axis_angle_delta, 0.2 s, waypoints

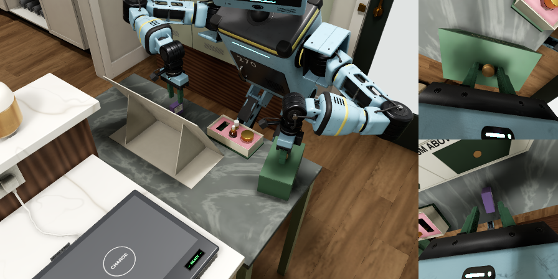R 403 -185 87, 0 0 -100, -4 -100 0, 42. L 407 324 100, 0 0 -100, -95 -30 0, 40. Base. Camera 1226 692 1022, -54 -46 -70, -65 76 0

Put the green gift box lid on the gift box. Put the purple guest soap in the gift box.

right position: 0.1 0.1 -0.3
left position: 0.0 0.0 0.0; rotation: 0.89 -0.32 -0.31 0.1; gripper: 5.0
base: 0.0 0.0 0.0
